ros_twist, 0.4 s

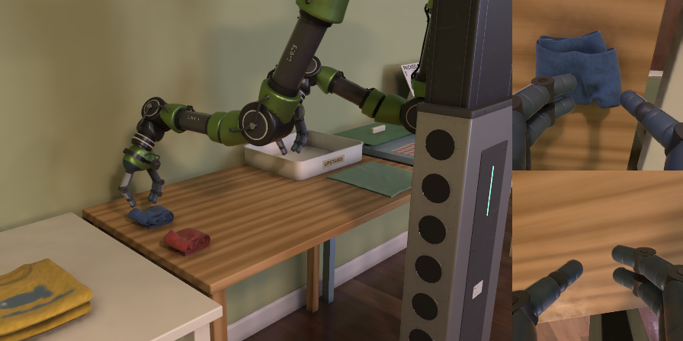R 431 -27 162, 0 0 -100, -13 -99 0, 27, tips 0 -22 146, 12 21 146, -12 21 146. L 581 395 75, 0 0 -100, 5 100 0, 41, tips 0 30 145, 12 -28 146, -12 -28 147. Base. Camera -612 1091 589, 69 -65 -31, -69 -73 -1

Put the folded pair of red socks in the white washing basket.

right_twist: {linear: {x: 0.000, y: 0.000, z: 0.000}, angular: {x: 0.00, y: 0.00, z: 0.00}}
right_gripper: {position: 0.027}
right_thumb: {thumb_x: 0.000, thumb_y: 0.000, thumb_z: 0.000}
right_index: {index_x: 0.000, index_y: 0.000, index_z: 0.000}
right_middle: {middle_x: 0.000, middle_y: 0.000, middle_z: 0.000}
left_twist: {linear: {x: -0.025, y: 0.011, z: -0.002}, angular: {x: -0.02, y: -0.18, z: 1.51}}
left_gripper: {position: 0.039}
left_thumb: {thumb_x: 0.000, thumb_y: 0.000, thumb_z: 0.000}
left_index: {index_x: 0.000, index_y: 0.000, index_z: 0.000}
left_middle: {middle_x: 0.000, middle_y: 0.003, middle_z: 0.001}
cmd_vel: {linear: {x: 0.000, y: 0.000}, angular: {z: 0.000}}
